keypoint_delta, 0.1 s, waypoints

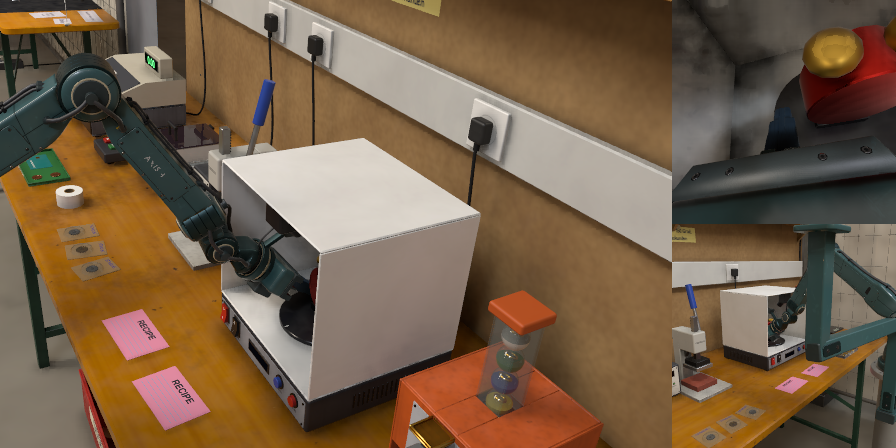R 9 699 1048, 68 61 41, 52 0 -85, 0. Camera 798, 4 48 88, 100 -8 0

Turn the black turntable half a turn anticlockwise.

R494503496499502498499502498
